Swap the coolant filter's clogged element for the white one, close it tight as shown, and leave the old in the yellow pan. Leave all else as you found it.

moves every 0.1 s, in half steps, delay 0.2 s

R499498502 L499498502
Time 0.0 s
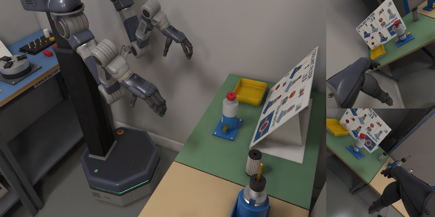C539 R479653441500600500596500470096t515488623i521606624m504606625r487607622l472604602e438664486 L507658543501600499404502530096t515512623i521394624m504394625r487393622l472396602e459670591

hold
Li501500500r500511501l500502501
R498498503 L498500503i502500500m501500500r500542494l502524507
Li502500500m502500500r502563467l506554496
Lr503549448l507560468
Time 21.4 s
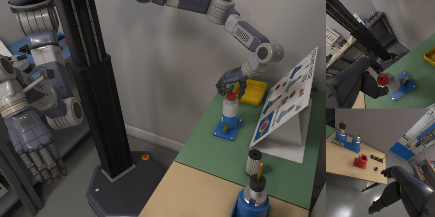C539 R426628363500600500567500425096t515488623i521606624m504606625r487607622l472604602e414639422 L558665471499600501583502445047t515484625i524422625m507423625r490460566l479461560e550600521

hold
hold
hold
L499498502500496500500t500491500i500509500m500508500
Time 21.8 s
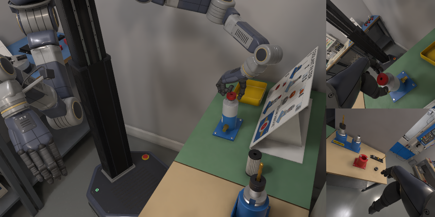C539 R426628363500600500567500425096t515488623i521606624m504606625r487607622l472604602e414639422 L558665471499600502583502444047t515484625i524422625m507423625r490460566l479461560e550600520

L498498503500488500500t500488500i500512500m500512500
L498500503500454500500t500488500i500512500m500512500e502504526
L499500502500418500500t500498499i500500499m500499499
L499500502500404500500t502490497i499502498m499501498r500500498l500499498
L499500504500402500500t503482495i498506498m499506497r500500497l500500497e487532581
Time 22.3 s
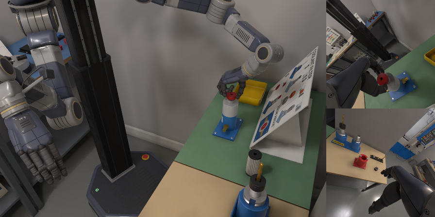C539 R426628363500600500567500425096t515488623i521606624m504606625r487607622l472604602e414639422 L557665471498600502591502458032t514478625i524432626m507431626r490460566l479461560e550600523

L499498504500402500500t504479494i498508498m499508497r500500497
L498498503498402499500t504480495i499511498m500510497r500500497l501500497e470536591
L498498503498400499500m500511497r500500497
L498498503500400500500r500500497l501499498e455534585
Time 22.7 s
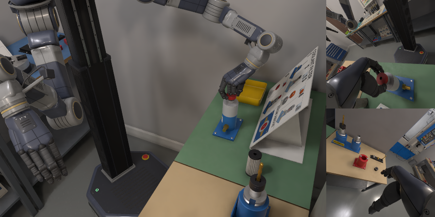C539 R426628363500600500567500425096t515488623i521606624m504606625r487607622l472604602e414639422 L557665471498600501595502531031t514476624i524430625m506429625r490460563l479461557e547607541

L499498502500402500500r500500497l500500498
L499500502500402497500
L499500502500404497500i498511497r500499497l500500498e450524558
L498500503500406500500
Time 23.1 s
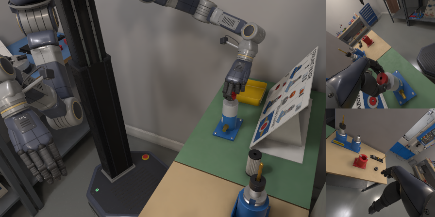C539 R426628363500600500567500425096t515488623i521606624m504606625r487607622l472604602e414639422 L557665471498600499539501592030t514476624i524431625m506430625r490460559l479460554e534617563

L498500503500408500500
L499500502501410498500r499499499l500499499
L499500502501408498500
L500498503501404498500
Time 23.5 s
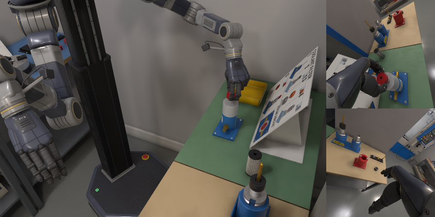C539 R426628363500600500567500425096t515488623i521606624m504606625r487607622l472604602e414639422 L557665471499600498469501595030t515476624i524431625m506430625r490459557l479460552e524623569

L500498503501402498500t503480495r500498499l500499499
L499500502501400498500
L499500502501400498500
L499498504503400500500e512520406
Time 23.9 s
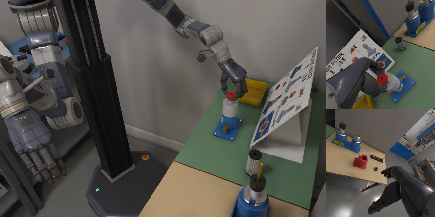C539 R426628363500600500567500425096t515488623i521606624m504606625r487607622l472604602e414639422 L557665470500600498418501558030t515476624i524431625m506430625r490458556l478459551e517634561

L499500504502402501500
L499500504500404500500e528496408
L498500503501432498500t501481495i498509498m500507498
L498500503503472500500t501479494i498510497m499508497
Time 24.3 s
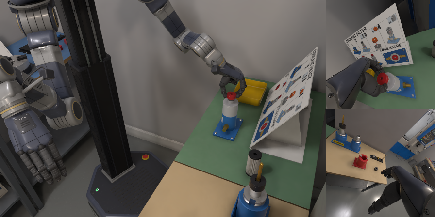C539 R426628363500600500567500425096t515488623i521606624m504606625r487607622l472604602e414639422 L558665470501600499403501476030t516476624i524431625m506431625r490457556l478459551e519640536

Lt501482495i498509498
Lt501484496i499508498m500507498
Re493500500 L498498503500500500500t501481495i499509498m500508497
hold
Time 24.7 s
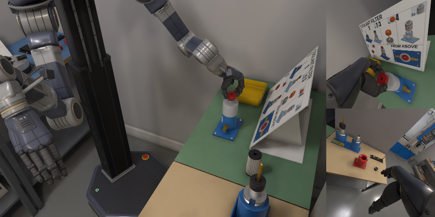C539 R426628363500600500567500425096t515488623i521606624m504606625r487607622l472604602e414639422 L558665470502600500411502455030t516476624i524431625m506431625r490457556l478459551e520640532

hold
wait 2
L499498502500500500500
hold
hold
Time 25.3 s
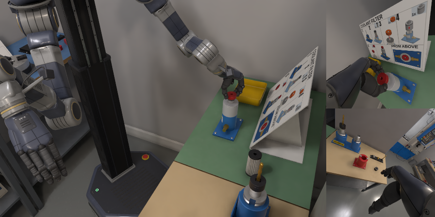C539 R426628363500600500567500425096t515488623i521606624m504606625r487607622l472604602e413639422 L558665470502600500411502455030t516476624i524431625m506431625r490457556l478459551e520640532

hold
L499498502500500500500
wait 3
L499500504500504500500t500487497i499507498m500506498
L498500506499516502500t500496500i500502500m500502500
L498500506499548502500t500501500i500499500m500499500
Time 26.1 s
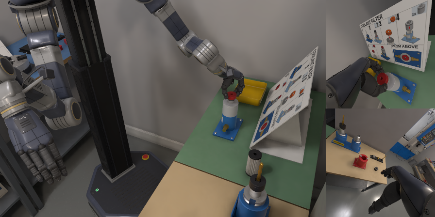C539 R426628363500600500567500425096t515488623i521606624m504606625r487607622l472604602e413639422 L558665470502600501411502455030t515476624i524431625m506431625r490457556l478459551e520640532

L499502504500582500500t500502500i500498500m500497500e476506576
L498502503500596500500t499503500i500497500m500496500
L498500503498598499500t499504500i500495500m500495500e483488591
L500498500497600500500t499505500i500494500m500495500r500501502l500501501
